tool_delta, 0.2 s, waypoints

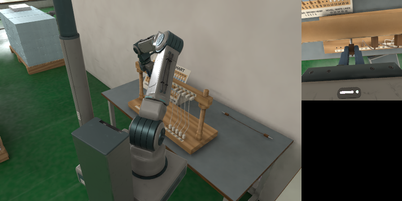R 2 642 1252, 27 94 22, 63 0 -77, 13. Base. Camera 977, 0 55 83, 100 0 0

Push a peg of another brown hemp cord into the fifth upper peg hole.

R513501505500500500487 B500500500
